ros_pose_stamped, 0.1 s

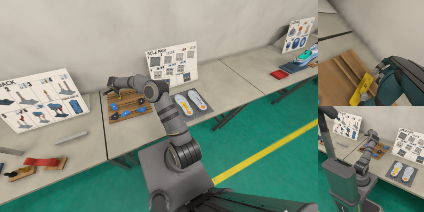R 639 210 31, -1 0 -100, 100 6 -1, 30, tips 13 10 91, 13 69 92, 5 37 62. Base. Head -23 54. Camera 7 131 642, 54 -23 -81, -39 -92 0
pose: {position: {x: 0.6393, y: 0.2103, z: 0.0313}, orientation: {x: -0.687, y: -0.727, z: 0.003, w: 0.004}}
gripper: {position: 0.0300}
thumb: {thumb_x: 0.0131, thumb_y: 0.0101, thumb_z: 0.0907}
index: {index_x: 0.0132, index_y: 0.0687, index_z: 0.0915}
middle: {middle_x: 0.0055, middle_y: 0.0367, middle_z: 0.0622}
base: {forward: 0.0000, left: 0.0000, turn_left: 0.000}
head: {pan: -0.398, tilt: 0.951}

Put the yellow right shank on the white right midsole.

pose: {position: {x: 0.6401, y: 0.2102, z: 0.0282}, orientation: {x: -0.687, y: -0.727, z: 0.000, w: 0.003}}
thumb: {thumb_x: 0.0130, thumb_y: 0.0104, thumb_z: 0.0906}
index: {index_x: 0.0132, index_y: 0.0688, index_z: 0.0916}
middle: {middle_x: 0.0047, middle_y: 0.0366, middle_z: 0.0614}
base: {forward: 0.0000, left: 0.0001, turn_left: 0.000}
